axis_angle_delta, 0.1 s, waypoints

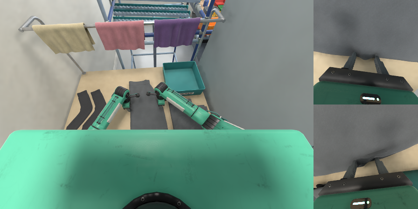R 522 -30 20, -3 0 -100, 100 8 -3, 56. L 501 222 18, 0 0 -100, -100 -8 0, 56. Base. Head 0 62. Camera 119 1 786, 47 0 -88, 0 -100 0

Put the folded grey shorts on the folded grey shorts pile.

right position: 0.0 0.0 -0.8; rotation: 0.41 -0.91 0.11 0.4
left position: 0.1 0.0 -0.3
base: 0.0 0.0 0.0
head: -0.9 -0.2
